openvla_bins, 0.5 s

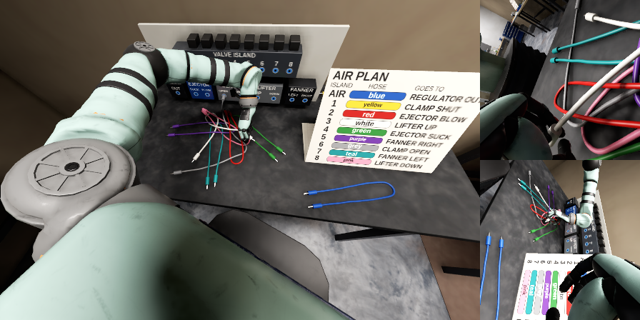R 407 44 233, 28 24 93, -72 -59 37, 13, tips 14 22 90, 14 58 91, 5 36 62. L 36 -92 619, 31 53 79, 35 -84 42, 0, tips 15 -31 91, 16 -49 92, 5 -36 62. Base. Head 30 56. Camera 535, -5 -49 -87

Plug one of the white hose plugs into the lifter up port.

128 128 128 128 128 128 41 128 128 128 128 128 128 128 128 128 142 117 126 121 111 64 0 128 128 128 128 129 127 128 128 129 128 128 128 128 128
